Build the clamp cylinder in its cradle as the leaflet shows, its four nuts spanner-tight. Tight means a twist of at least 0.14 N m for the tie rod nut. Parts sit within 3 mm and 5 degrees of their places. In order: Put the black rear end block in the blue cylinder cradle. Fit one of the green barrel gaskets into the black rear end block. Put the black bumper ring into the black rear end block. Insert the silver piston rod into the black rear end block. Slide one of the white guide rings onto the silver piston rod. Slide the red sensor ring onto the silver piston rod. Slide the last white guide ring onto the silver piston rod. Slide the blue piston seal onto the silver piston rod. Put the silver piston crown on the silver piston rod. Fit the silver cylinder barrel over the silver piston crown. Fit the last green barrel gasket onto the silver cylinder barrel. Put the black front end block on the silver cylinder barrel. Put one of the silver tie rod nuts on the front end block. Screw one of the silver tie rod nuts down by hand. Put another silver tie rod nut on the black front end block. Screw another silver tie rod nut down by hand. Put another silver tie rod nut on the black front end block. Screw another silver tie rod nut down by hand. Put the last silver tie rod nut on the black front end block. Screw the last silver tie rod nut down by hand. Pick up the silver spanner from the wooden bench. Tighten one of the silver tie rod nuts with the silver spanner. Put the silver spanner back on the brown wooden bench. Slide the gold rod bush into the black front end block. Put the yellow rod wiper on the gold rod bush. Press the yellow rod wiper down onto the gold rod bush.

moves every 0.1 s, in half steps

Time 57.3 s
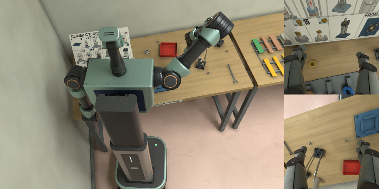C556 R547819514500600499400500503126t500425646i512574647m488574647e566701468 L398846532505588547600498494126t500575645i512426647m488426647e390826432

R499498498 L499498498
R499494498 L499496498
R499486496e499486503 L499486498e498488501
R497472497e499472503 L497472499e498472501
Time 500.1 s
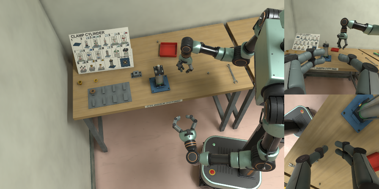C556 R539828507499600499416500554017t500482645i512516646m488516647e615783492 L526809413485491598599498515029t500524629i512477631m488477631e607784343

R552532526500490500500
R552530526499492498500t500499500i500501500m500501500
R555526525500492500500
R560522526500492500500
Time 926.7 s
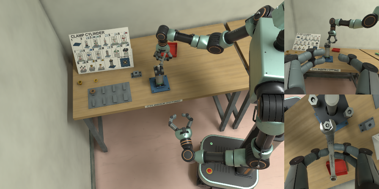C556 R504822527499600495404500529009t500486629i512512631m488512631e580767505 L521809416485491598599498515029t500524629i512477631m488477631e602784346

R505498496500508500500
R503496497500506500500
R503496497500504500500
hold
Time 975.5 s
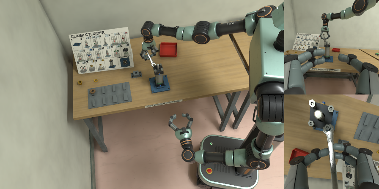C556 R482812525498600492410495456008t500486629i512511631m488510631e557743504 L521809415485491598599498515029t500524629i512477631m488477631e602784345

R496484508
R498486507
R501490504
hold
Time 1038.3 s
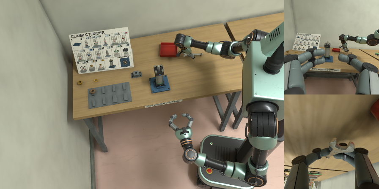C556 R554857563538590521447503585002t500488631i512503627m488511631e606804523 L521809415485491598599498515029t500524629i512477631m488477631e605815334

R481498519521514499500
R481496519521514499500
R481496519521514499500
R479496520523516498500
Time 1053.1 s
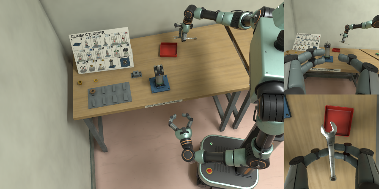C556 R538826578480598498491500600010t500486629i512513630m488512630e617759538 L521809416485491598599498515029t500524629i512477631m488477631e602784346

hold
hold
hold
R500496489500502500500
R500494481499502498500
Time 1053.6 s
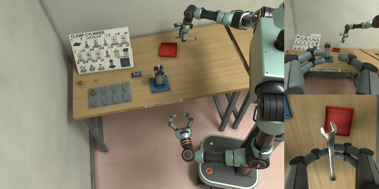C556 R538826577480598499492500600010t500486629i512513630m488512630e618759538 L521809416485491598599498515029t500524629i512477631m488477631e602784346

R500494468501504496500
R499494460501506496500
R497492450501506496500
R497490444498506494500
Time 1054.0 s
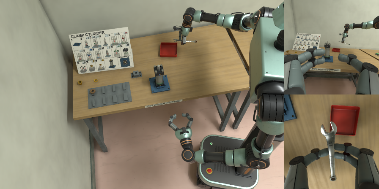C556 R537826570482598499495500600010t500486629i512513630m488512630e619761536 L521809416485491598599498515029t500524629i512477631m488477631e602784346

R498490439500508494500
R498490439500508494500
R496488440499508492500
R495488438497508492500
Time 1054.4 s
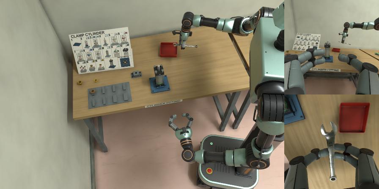C556 R536824558487599500501500600010t500486629i512513630m488512630e619765532 L521809416485491598599498515029t500524629i512477631m488477631e602784346

R494488441500508494500
R495492443500508494500
R496492440499508492500
R495490438499508492500t500505499m500494497
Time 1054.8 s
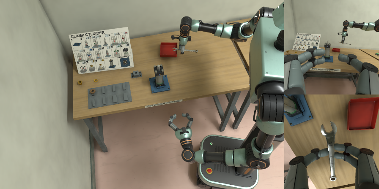C556 R535823545493600500508501600010t500486629i512513630m488512630e617770525 L521809416485491598599498515029t500524629i512477631m488477631e602784346

R495490436500508494500
R497492437500508494500
R499494437499508492500
R499494437497508492500
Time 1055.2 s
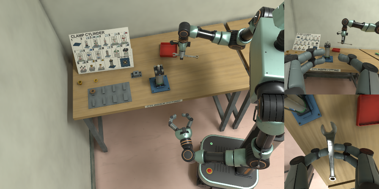C556 R533822531498600500514500599010t500485630i512512630m488512630e613775516 L521809415485491598599498515029t500524629i512477631m488477631e602784346

R497494437498508494500
R496494440500508494500t500506496m500495497
R494494441500510494500
R492496441501510496500
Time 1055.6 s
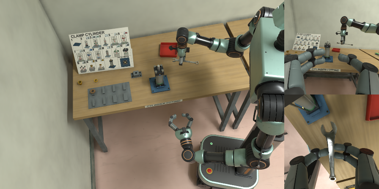C556 R532821519502600499521500598010t500486629i512513630m488512630e609779506 L521809415485491598599498515029t500524629i512477631m488477631e602784346

R488498441499510498500
R486498441500510500500
R484498442500510500500
R484498442500510500500
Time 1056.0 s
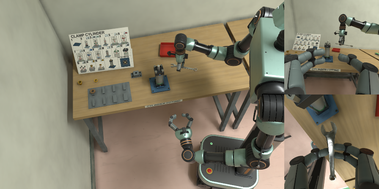C556 R529821508503600499527500596010t500486629i512513630m488512630e604782493 L521809415485491598599498515029t500524629i512477631m488477631e602784346

R481498445500510500500
R477498453500510500500
R470498468
R466498487
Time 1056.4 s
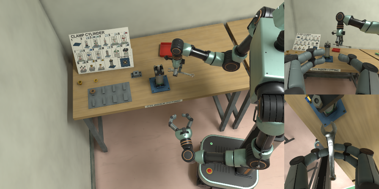C556 R522821499503600499533500594010t500486629i512513630m488512630e599782483 L521809415485491598599498515029t500524629i512477631m488477631e602784346

R471498497 L503498501
R481498500
R492500501
R500498500
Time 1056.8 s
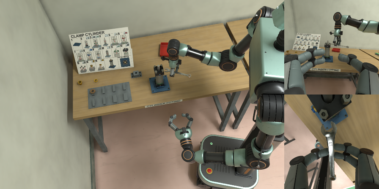C556 R518821499503600499533500595010t500486629i512513630m488512630e594780483 L521809415485491598599498515029t500524629i512477631m488477631e602784346

hold
hold
hold
hold
R501500502
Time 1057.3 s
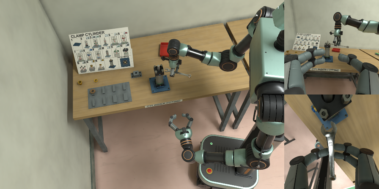C556 R519821499503600499533500595010t500486629i512513630m488512630e594780483 L521809415485491598599498515029t500524629i512477631m488477631e602784346

hold
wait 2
R503498501
R501498502
R498498501
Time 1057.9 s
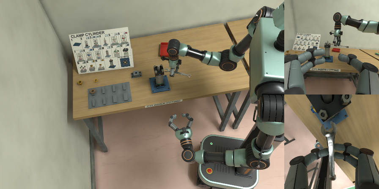C556 R518822499503600499533500595010t500486629i512513630m488512630e594780483 L521809415485491598599498515029t500524629i512477631m488477631e602784346

R496498501
R496498499
R496496499
R497496499
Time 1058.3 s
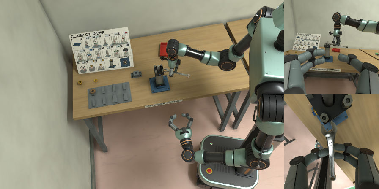C556 R517822499503600499533500595010t500486629i512513630m488512630e593779483 L521809415485491598599498515029t500524629i512477631m488477631e602784346

R498496501
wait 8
R502498499
R502500499
hold
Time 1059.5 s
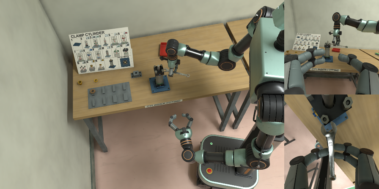C556 R517822499503600499533500595010t500486629i512513630m488512630e592779484 L521809415485491598599498515029t500524629i512477631m488477631e602784346

R500498500
R500498500499498498500
R500498500
R500500500
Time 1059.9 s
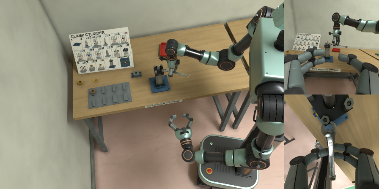C556 R516822499503600499532500595010t500486629i512513630m488512630e592779484 L521809415485491598599498515029t500524629i512477631m488477631e602784346

R500500500
hold
hold
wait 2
Ri500496499
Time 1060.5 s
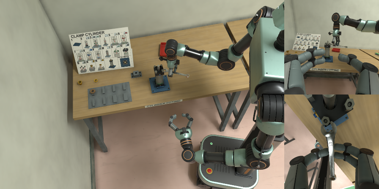C556 R516822499504600499532500595010t500486629i512513630m488512630e591779484 L521809415485491598599498515029t500524629i512477631m488477631e602784346

hold
hold
hold
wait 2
R500498500
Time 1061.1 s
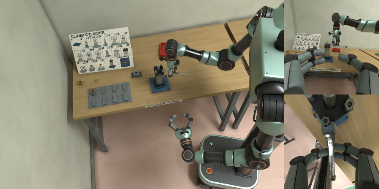C556 R516822499503600499532500595010t500486629i512513631m488512630e591779484 L521809415485491598599498515029t500524629i512477631m488477631e602784346

R498498501
R496498501
R496498499
R494498500
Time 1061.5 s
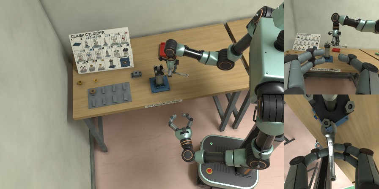C556 R515822499504600499532500595010t500486629i512513631m488512630e591778484 L521809415485491598599498515029t500524629i512477631m488477631e602784346

R494496500
R496496499
R496498501
R496498501
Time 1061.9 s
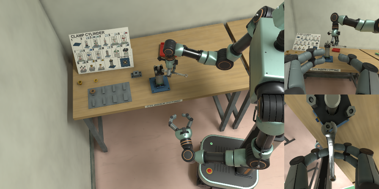C556 R513822499504600499532500595010t500486629i512513631m488512630e589778484 L521809415485491598599498515029t500524629i512477631m488477631e602784346

R496498501
hold
hold
R501498502
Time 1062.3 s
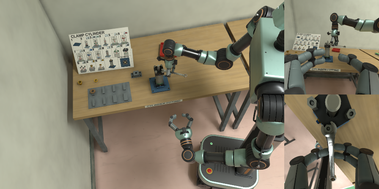C556 R513822499504600499532500595010t500486629i512513631m488512630e588777484 L521809415485491598599498515029t500524629i512477631m488477631e602784346

hold
hold
R502498499
hold
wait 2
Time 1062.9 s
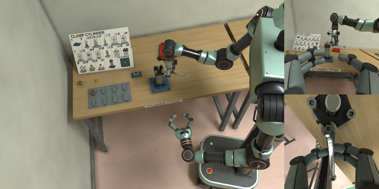C556 R513822499503600499532500595010t500486629i512513631m488512630e588777484 L521809415485491598599498515029t500524629i512477631m488477631e602784346

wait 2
R502498499500504500500
R501498497500510500500
R500498494500516500500
R499498492500520500500
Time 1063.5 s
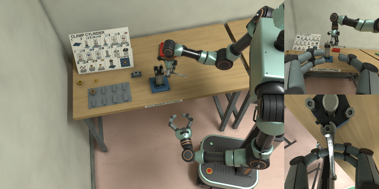C556 R513822499503600499536500593010t500486629i512513631m488512630e588777484 L521809415485491598599498515029t500524629i512477631m488477631e602784346

R499496492500522500500
R499496490500522500500
R496496489500522500500
R496498489500522500500
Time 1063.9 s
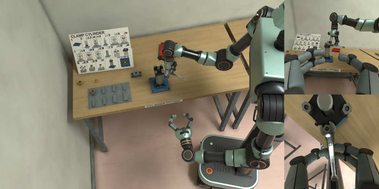C556 R512822497503600498552500585010t500486629i512512631m488512630e588777482 L521809415485491598599498515029t500524629i512477631m488477631e602784346

R497498491500524500500
R497498492500522500500
R495498493500522500500
R495500493500522500500
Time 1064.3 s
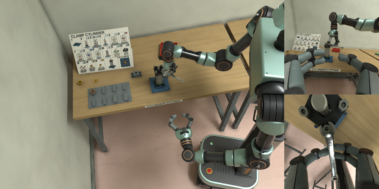C556 R511822496503600498565500576010t500486629i512512631m488513630e587777481 L521809415485491598599498515029t500524629i512477631m488477631e602784346

R498498494500518500500
R499498496500514500500
hold
R499498498
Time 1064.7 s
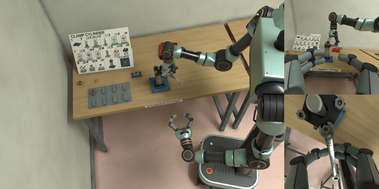C556 R510822495503600497572500569010t500486629i512512631m488513631e587777481 L521809415485491598599498515029t500524629i512477631m488477631e602784346

hold
hold
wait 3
R501498497500502500500
R501498497500506500500
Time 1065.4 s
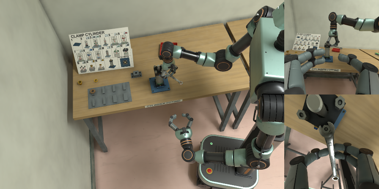C556 R510822495503600497573500568010t500486629i512512631m488513631e586777481 L521809415485491598599498515029t500524629i512477631m488477631e602784346

R499498496500510500500
R496498495500514500500
R495496493501518502500
R495494493501520502500
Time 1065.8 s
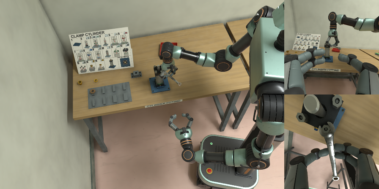C556 R509822494502600497579500561010t500486629i512512631m488513631e586776480 L521809415485491598599498515029t500524629i512477631m488477631e602784346

R494496494500522500500
R494496494500522500500
R494496494500520500500
R494496496500518500500
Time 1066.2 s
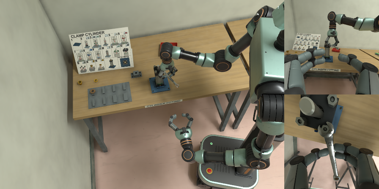C556 R508822493502600497588500548010t500486629i512512631m488513631e585776480 L521809415485491598599498515029t500524629i512477631m488477631e602784346

R497496497500512500500
R499496496500508500500
R499496498
hold
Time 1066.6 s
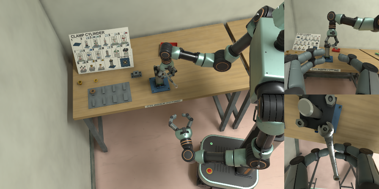C556 R507822493502600497590500543010t500486629i512512631m488514631e584776479 L521809415485491598599498515029t500524629i512477631m488477631e602784346

hold
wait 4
R502496499500498500500
R503496501500496500500
R503498501500492500500
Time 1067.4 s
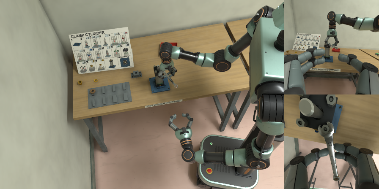C556 R507822493502600497589500545010t500486629i512512631m488513631e584776480 L521809415485491598599498515029t500524629i512477631m488477631e602784346

R505498502500488500500
R505498502500486500500
R508498504500486500500
R505498502500490500500i500495498m500494498
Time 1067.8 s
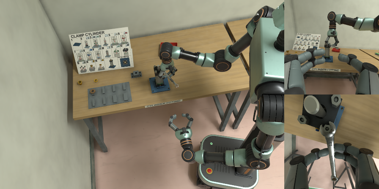C556 R508822493502600497585500553010t500486629i512512631m488513630e585776480 L521809415485491598599498515029t500524629i512477631m488477631e602784346

R505498502500492500500
hold
hold
hold
hold
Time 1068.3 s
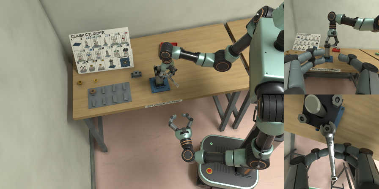C556 R508822494502600497583500556010t500486629i512512631m488512631e585776480 L521809415485491598599498515029t500524629i512477631m488477631e602784346

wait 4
R502496499
R504496499
R507496495
R509498495
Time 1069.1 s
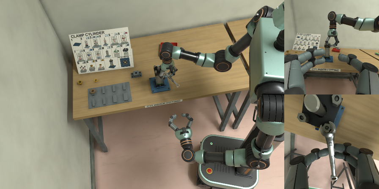C556 R509822493502600497583500556010t500486629i512512631m488512631e585776480 L521809415485491598599498515029t500524629i512477631m488477631e602784346

R511498494
R511498494
R510498492
R510496492
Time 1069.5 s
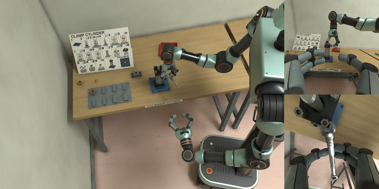C556 R510822492502600497583500556010t500486629i512512631m488512631e587777478 L521809415485491598599498515029t500524629i512477631m488477631e602784346

R511496494
R509498497
R506500498
hold
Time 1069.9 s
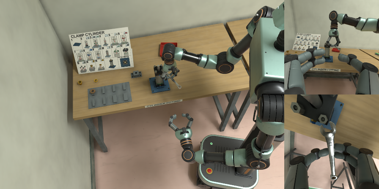C556 R511822491502600497583500556010t500486629i512512631m488512631e588777477 L521809415485491598599498515029t500524629i512477631m488477631e602784346

hold
hold
R508498497500498500500
R513496495498496501500
R518498496498490501500
